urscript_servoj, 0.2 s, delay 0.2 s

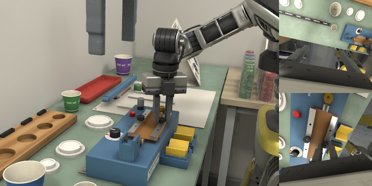R joints 56 9 -79 108 -121 103 151, 305 35 918, 0 0 -100, -86 -51 0, 20. L joints 160 86 -130 116 -72 115 -147, 302 394 1182, 0 0 -100, 0 -100 0, 110. Torso joints 479. Base. Camera 122 837 1261, 28 -90 -32, -95 -31 4
servoj([0.9771, 0.1522, -1.3846, 1.8810, -2.1164, 1.8064, 2.6420]) # right
rq_move(208) # right
servoj([2.7948, 1.4948, -2.2626, 2.0266, -1.2482, 2.0061, -2.5670]) # left
rq_move(0) # left
set_torso([0.479])
set_base([0.000, 0.000, 0.0000])

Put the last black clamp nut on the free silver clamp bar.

servoj([0.9734, 0.1552, -1.3840, 1.8829, -2.1197, 1.8064, 2.6527]) # right
rq_move(176) # right
set_base([0.000, 0.000, -0.0001])
